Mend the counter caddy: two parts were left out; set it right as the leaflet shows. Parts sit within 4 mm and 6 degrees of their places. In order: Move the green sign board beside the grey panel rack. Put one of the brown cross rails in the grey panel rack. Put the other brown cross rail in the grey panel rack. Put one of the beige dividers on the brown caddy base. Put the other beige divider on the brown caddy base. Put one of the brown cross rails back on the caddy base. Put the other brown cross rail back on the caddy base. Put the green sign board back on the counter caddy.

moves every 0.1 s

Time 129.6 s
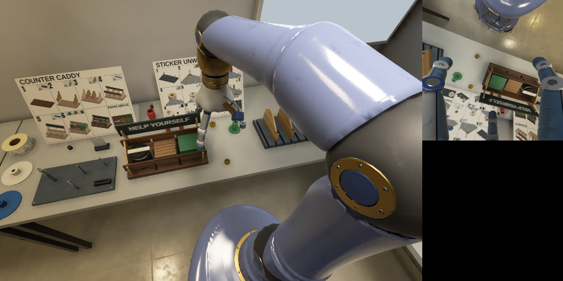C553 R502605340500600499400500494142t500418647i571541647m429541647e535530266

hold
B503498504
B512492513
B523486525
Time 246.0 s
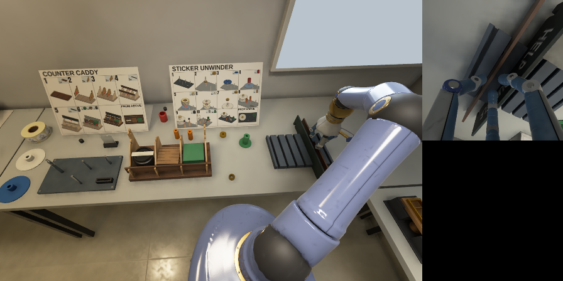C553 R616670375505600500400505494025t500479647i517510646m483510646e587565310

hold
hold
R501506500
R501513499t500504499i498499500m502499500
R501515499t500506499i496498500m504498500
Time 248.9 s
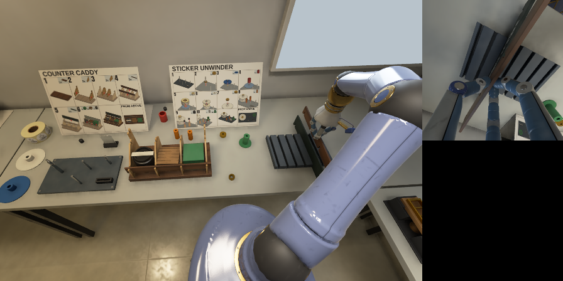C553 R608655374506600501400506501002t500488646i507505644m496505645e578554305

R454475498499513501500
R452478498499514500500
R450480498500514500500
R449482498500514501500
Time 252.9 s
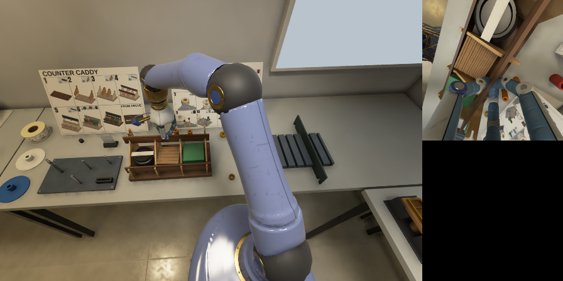C553 R456650366499600493495507600002t500488646i507505644m496505645e511556318

R501510500
R500510500
R500510499
R500510499
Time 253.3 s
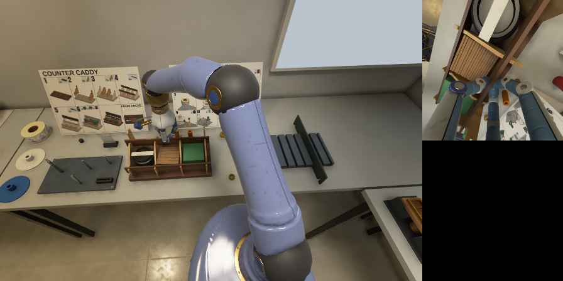C553 R457655366499600493495507600002t500488646i507505644m496505645e510557319

R500506500
R500502500
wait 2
Rt500508496i492495495m508493494
R500499500t500501500i499500500m501500500
Rt500499500i501500500m499500500
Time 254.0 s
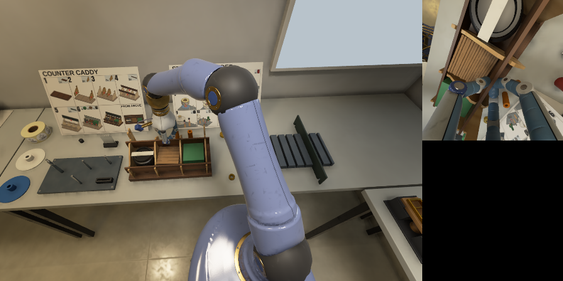C553 R457656366499600493495507600003t500487646i508505645m496505646e510558320

R500498500t500498500i501500500m499500500
Rt500498499i502500499m498500499
R500497499t500498499i502501499m498501499
R501488499t500497500i502501500m497501500
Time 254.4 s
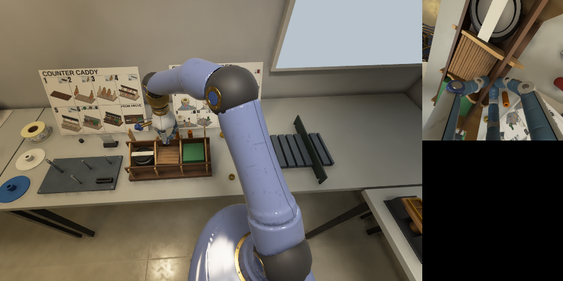C553 R456656366499600493495507600008t500485646i509506644m494506646e510557319

R502479500500499500500t500498500m497501500
R510471501500497500500t500496500i505503501m490504500e512489494
R522468501500494499500t500497500i506503501
R535472501500490499500i505502502m493502501
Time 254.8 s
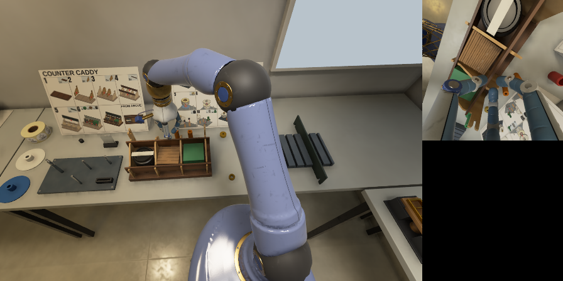C553 R460646366500600493491507599017t500481646i513508645m488509645e515552316

R544480501500486500500i503501501
R550487502499485500500i502501501
R552491502499484499500
R552494502500484499500
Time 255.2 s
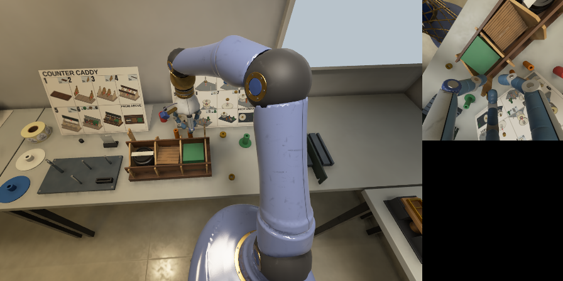C553 R482637367501600494468506594024t500480646i517510646m483510646e527545310

R553497502500484499500
R553499502500484499500
R552500502500484499500
R552501502500484499500
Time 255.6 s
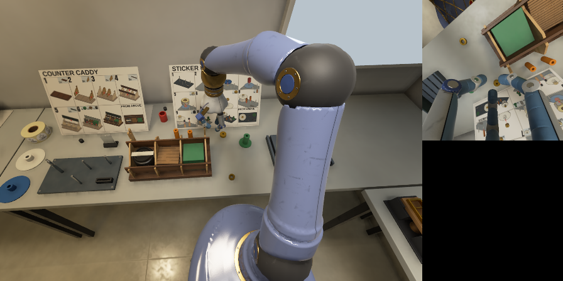C553 R506636368503600495446506584024t500480646i517510646m483510646e537541305

R552502503500485499500
R553504503500485499500
R553505502500484499500
R552505502500484499500e521501497
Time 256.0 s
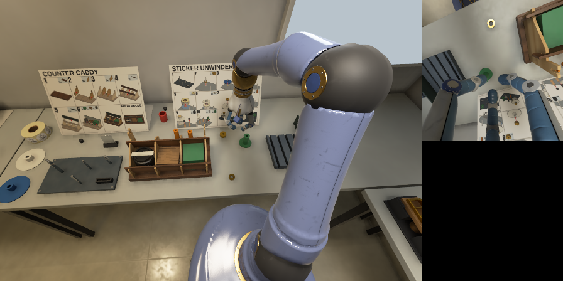C553 R526638370504600496429506571024t500480646i517510646m483510646e544539302

R552506502500484499500
R552508502500484500500
R551508502500485499500
R552508502500485499500
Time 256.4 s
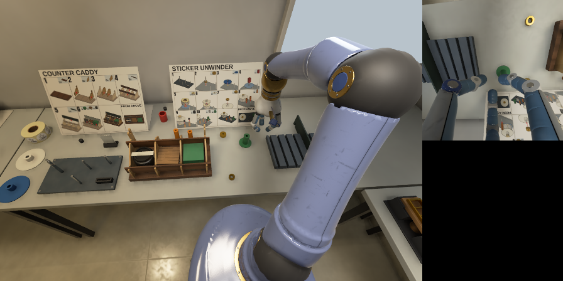C553 R552641371505600497413506549024t500480646i517510646m483510646e554541301

R552510502500484499500
R552511502500485499500
R551512501500485500500
R550513501500485500500
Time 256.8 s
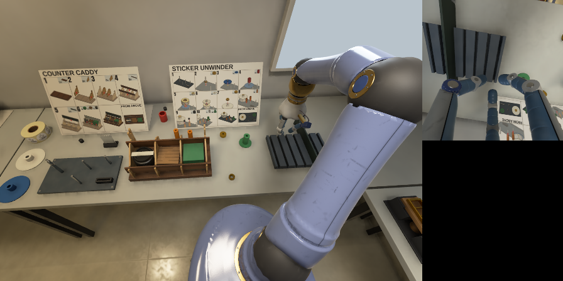C553 R575646372505600498404505527024t500480646i517510646m483510646e564545302

R550515502501485499500
R549518502501485499500
R547520501500486499500
R541522501500488499500
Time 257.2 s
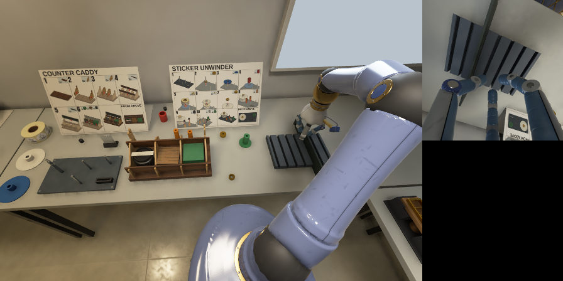C553 R596654373505600499400505504024t500480646i517510646m483510646e576552305

R533523501501490500500
R521520501501494499500
R510516501501497499500
R503509501
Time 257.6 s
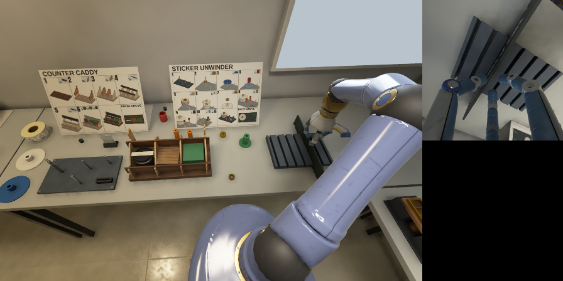C553 R606662374505600500400505494024t500480646i517510646m483510646e583558307

hold
hold
hold
hold
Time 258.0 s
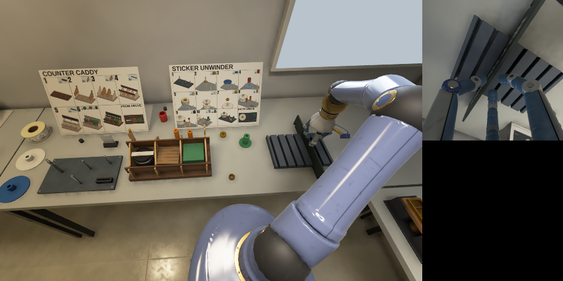C553 R607664374505600501400505493024t500480646i517510646m483510646e583559307

R499507500
R499514500t500502500i498499500m502499500
R500515500t500504500i496497500m504498500
R500513500m504498500
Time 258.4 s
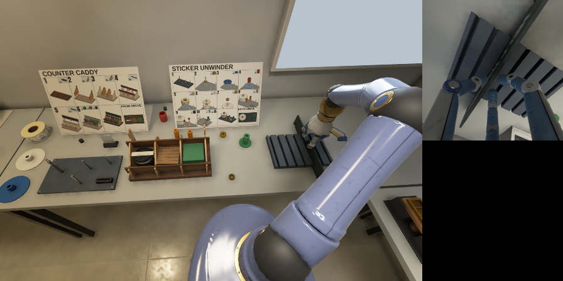C553 R606668374505600501400505494022t500481646i517510647m483510647e584561308

R500507500t500504500i496497500m504497500
R500502500t500504500i496498500m504497500
Rt500504500i495498500m504497500
Rt500504500i495498500m505498500
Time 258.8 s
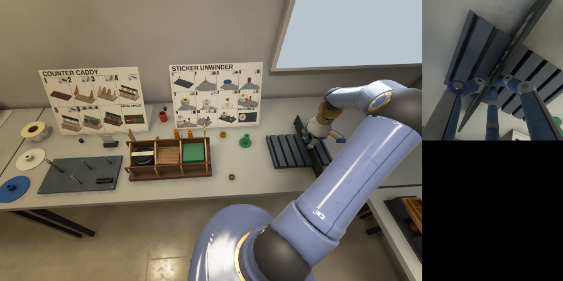C553 R607670374505600501400505493011t500486646i511507647m488507647e584561309

Rt500499500i495497500m505497500
Ri500499500m505497500
Rm506496499
Rt500506498i494496496m505496496
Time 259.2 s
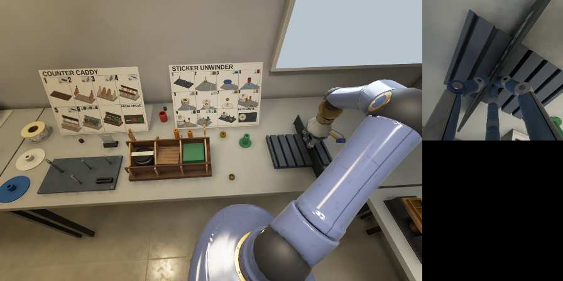C553 R607670374505600501400505493007t500485647i509505647m493505648e584561309

Rt500512495i486492492m511493491
R500499500t500517492i480488487m517489486
R500492500t500517491i481488486m518488486
R500485500
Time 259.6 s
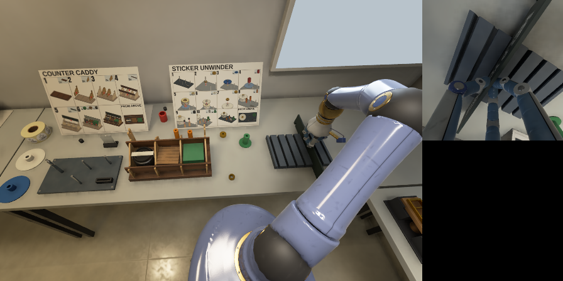C553 R607669374505600501400505494002t500487646i506504646m495504646e584561309

R500482500
R500484500
R500491500
hold
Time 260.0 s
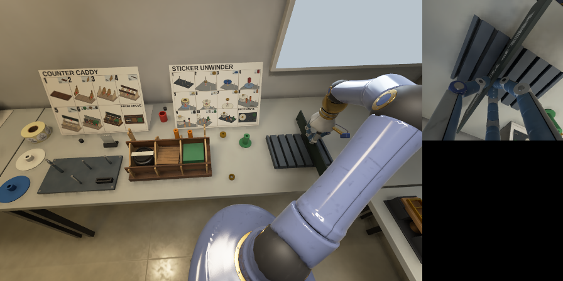C553 R607663374505600501400505493002t500487646i506504646m495504646e583558307

R500499500
hold
R499498500
R496491500500501500500
R490482500500503500500
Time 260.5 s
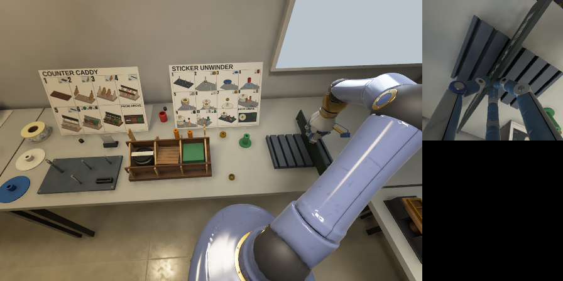C553 R606661374505600501400505494002t500487646i506504646m495504646e582557306

R478476500500506500500
R466473500499510500500e481482494
R457474500499512500500
R453477500500514500500
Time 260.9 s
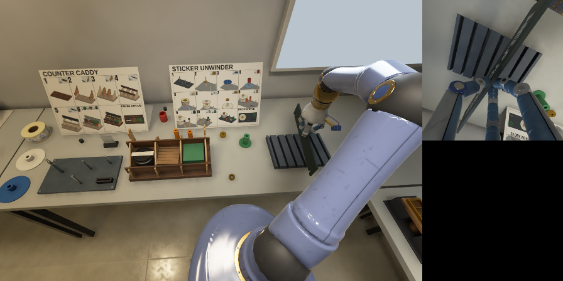C553 R592651374506600500400506508002t500487646i506504646m495504646e573550304

R449479501500515500500
R448480501500515501500
R448482501500515501500
R448483500499515501500
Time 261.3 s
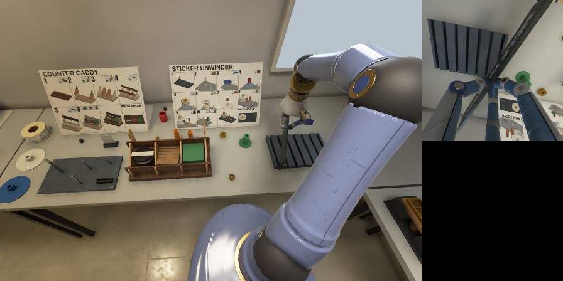C553 R573643374506600499404506528002t500487646i506504646m495504646e561543302

R447484500499515501500
R447485500500516500500
R447486501500516500500
R447487501499515501500
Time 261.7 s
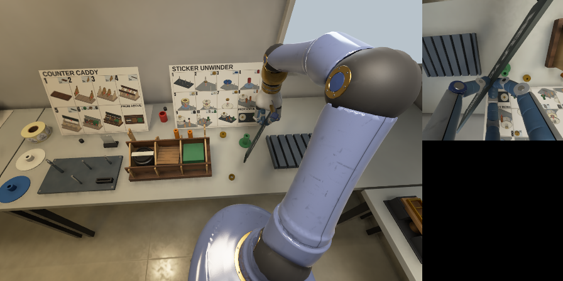C553 R546635374506600497415507552002t500487646i506504645m495504646e551540301

R448488501499515501500
R447488500500516501500
R447489500500516501500
R447490500500515500500
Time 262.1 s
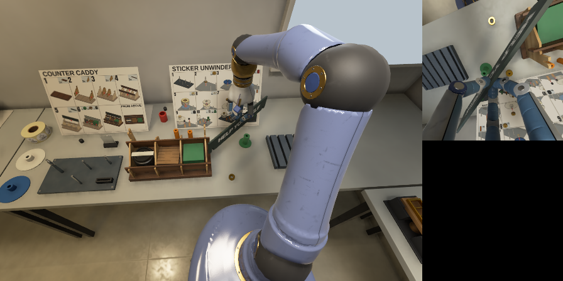C553 R523630373505600495430507571002t500487646i506504645m495504646e542540303

R447491501500515500500
R446491500500516501500
R446492500500516501500
R446493500500516501500
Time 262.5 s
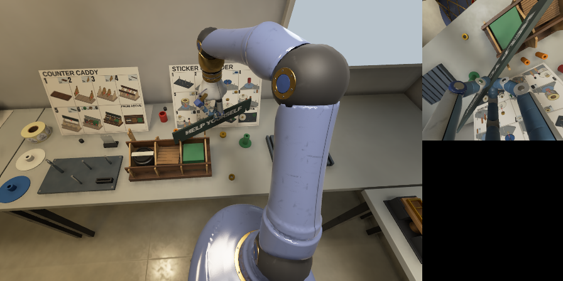C553 R499626373504600494449507586002t500487646i506504645m495504646e533542307

R446494500500516501500e480512514
R447495500500516501500
R447497500500516501500
R447500500500516500500
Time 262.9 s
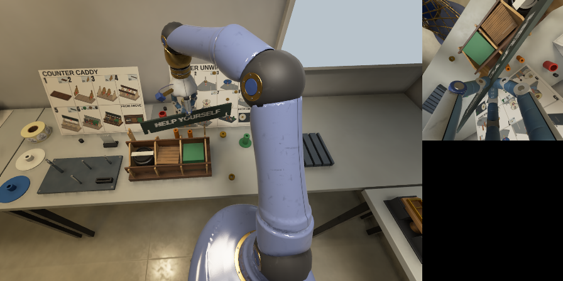C553 R478624373502600493469508595002t500487646i506504645m495504646e523548314

R451504500500514500500
R459508501500512501500
R472511500501508501500
R485512500501505501500
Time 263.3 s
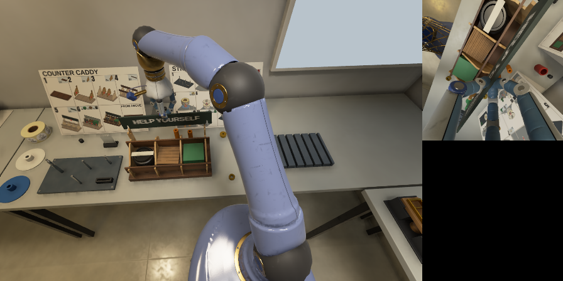C553 R457627373501600492490508599002t500487646i506504645m495504646e511556318

R494507500
hold
hold
hold
hold
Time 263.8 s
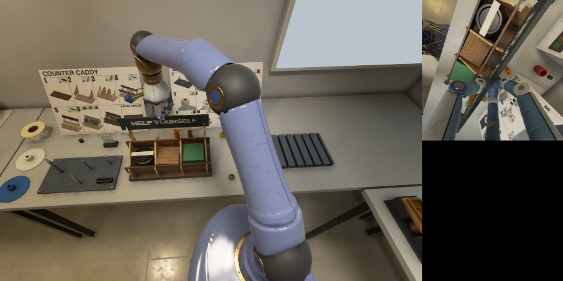C553 R455629373500600493492507599002t500487646i506504645m495504646e511556318

hold
R501504502
R502508503
R501510502
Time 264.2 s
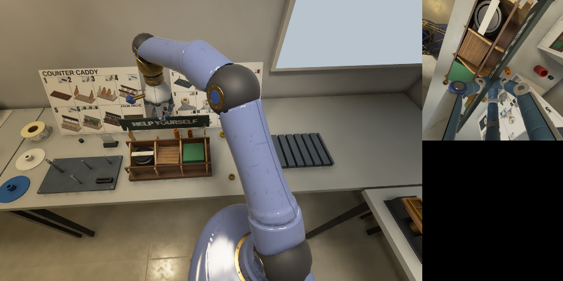C553 R456631374500600493492507599002t500487646i506504645m495504646e511557319

R500510500
R500511500
R500511500
R501511500
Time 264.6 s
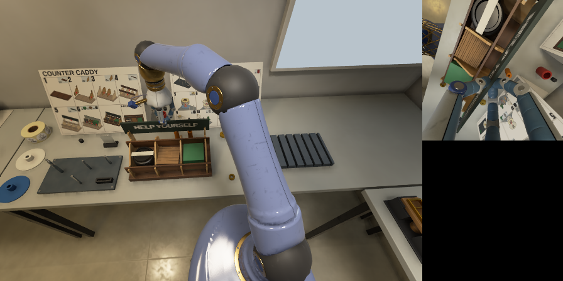C553 R456637374501600493492507599002t500487646i506504645m495504646e510558320

R500511500
R500511500
R500511500
R501507500
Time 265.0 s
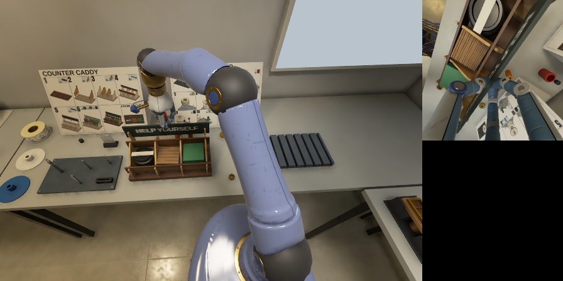C553 R456642374500600493492507599002t500487646i506504645m495504646e510559321

hold
R500501500
hold
Rt500512494i486491491m514491491
Rt500504498i495497497m505497497
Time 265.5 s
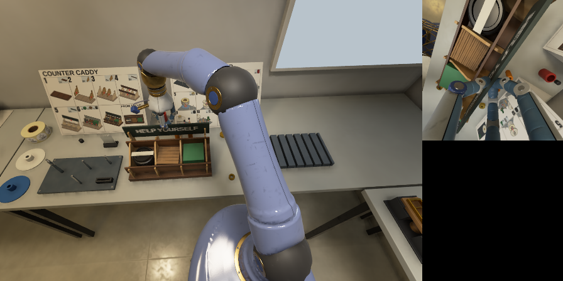C553 R456642374500600493492507599002t500487646i506504645m495504646e510559321

R500500500t500499500i501500500m499500500
R500499500t500499500i501501500m499501500
Rt500499500i501501500m498501500
R500499500t500498500i502501500
R500497500
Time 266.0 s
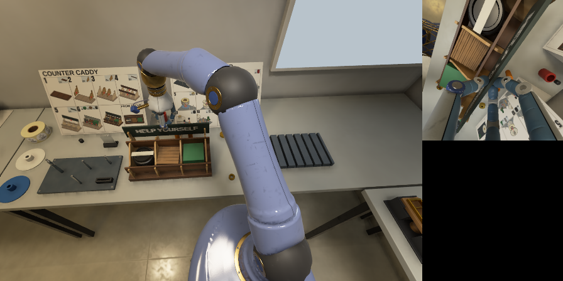C553 R456641374500600493492507599008t500484647i508506646m492506646e510559321

R501489500t500493500i508504500m491505500
R501480499t500488500i513507500m486507500
R500471497t500486500i516508501m484509501
R500464492t500501500i504501501m497501501
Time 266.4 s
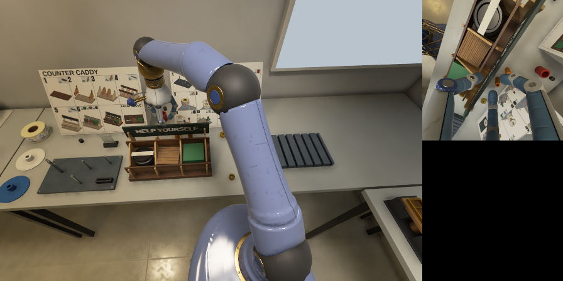C553 R456633373500600493492507599033t500473647i519512646m481512646e511557319

R501463479t500499500i503501501m497501501
R502468466499499500500t500495500i506503500m494503500
R503476458t500487500i512507500m488507500
R503483454t500489500i511507500m488507500
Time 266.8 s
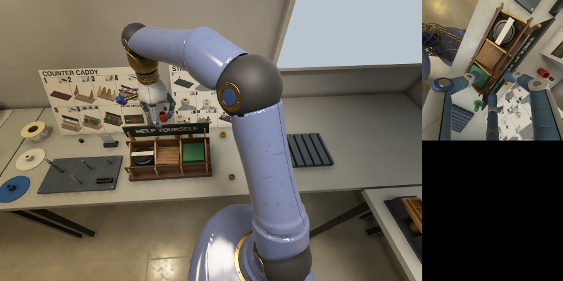C553 R457619358500600493491507599052t500465647i529516647m472517647e515546308

R503487456
R503490462
R502493472
R501495481
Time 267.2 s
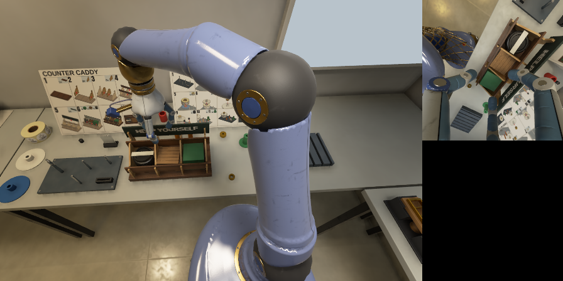C553 R458614343500600493491507599062t500461647i533520647m466520647e519538296

R501497491
hold
R500500500
hold
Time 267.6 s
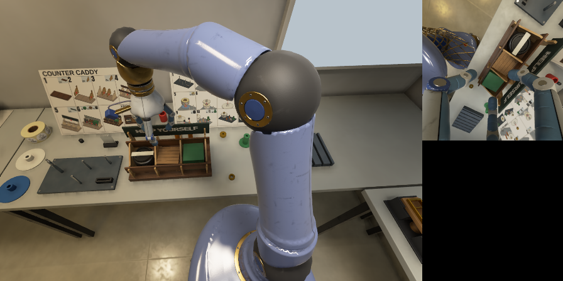C553 R458614341500600492491508599063t500461647i533520647m466520647e520538294

hold
hold
hold
hold
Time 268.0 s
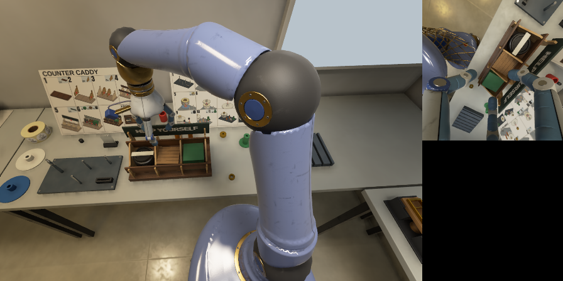C553 R458614341500600492491508599063t500461647i533520647m466520647e520538294

hold
hold
hold
hold
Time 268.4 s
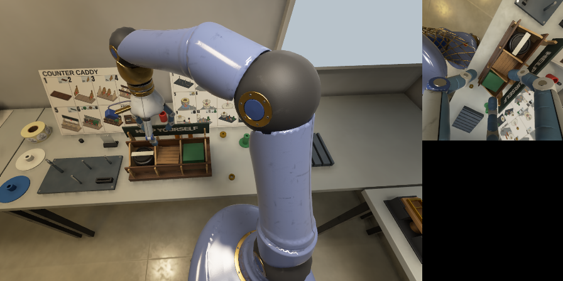C553 R458614341500600492491508599063t500461647i533520647m466520647e520538295

done
